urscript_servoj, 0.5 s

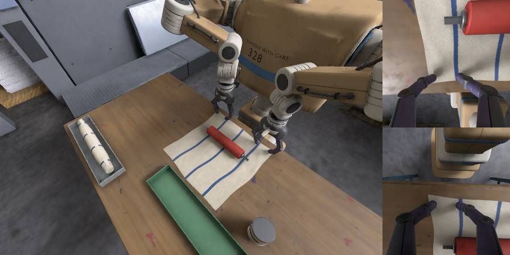R joints 106 -1 -108 124 -67 2 123, 243 -78 16, 0 0 -100, 0 100 0, 38, tips 0 -27 146, 0 27 146. L joints 110 12 -115 133 -62 -1 -63, 252 148 16, 0 0 -100, 0 -100 0, 40, tips 0 29 146, 0 -28 146. Torso joints 481. Base. Camera 684 265 596, -38 -51 -77, -75 66 -6
servoj([1.8546, -0.0155, -1.8870, 2.1613, -1.1713, 0.0401, 2.1480]) # right
rq_move(179) # right
set_thumb([0.000, -0.027, 0.146]) # right
set_index([0.000, 0.027, 0.146]) # right
servoj([1.9205, 0.2133, -2.0132, 2.3236, -1.0887, -0.0104, -1.1053]) # left
rq_move(174) # left
set_thumb([0.000, 0.029, 0.146]) # left
set_index([0.000, -0.028, 0.146]) # left
set_torso([0.481])
set_base([0.000, 0.000, 0.0000])

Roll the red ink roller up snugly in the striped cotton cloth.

servoj([1.8515, -0.0370, -1.8830, 2.1347, -1.1727, 0.0474, 2.1451]) # right
rq_move(163) # right
set_thumb([0.000, -0.030, 0.147]) # right
set_index([0.000, 0.032, 0.147]) # right
servoj([1.9063, 0.1920, -2.0134, 2.3023, -1.0886, -0.0151, -1.1033]) # left
set_thumb([0.000, 0.028, 0.146]) # left
set_index([0.000, -0.029, 0.147]) # left
set_base([0.000, 0.000, -0.0001])
